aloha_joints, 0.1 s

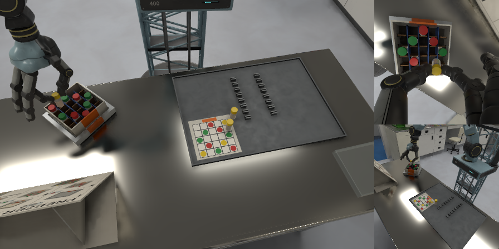R joints 18 26 -25 120 41 31 -35, 552 -344 995, 25 0 -97, 75 -64 19, 14, tips 0 -20 175, 30 94 176, 0 17 177, -30 95 177. Torso joints 530. Camera 1022 31 1583, -51 2 -86, 4 100 0
[0.317, 0.446, -0.436, 2.101, 0.712, 0.543, -0.606, 0.09, 0.000, -0.020, 0.175, 0.030, 0.094, 0.176, 0.000, 0.017, 0.177, -0.030, 0.095, 0.177, 0.530]

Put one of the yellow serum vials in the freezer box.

[0.314, 0.454, -0.435, 2.102, 0.709, 0.541, -0.601, 0.00, 0.000, -0.004, 0.168, 0.030, 0.094, 0.176, 0.000, -0.007, 0.166, -0.030, 0.095, 0.177, 0.530]
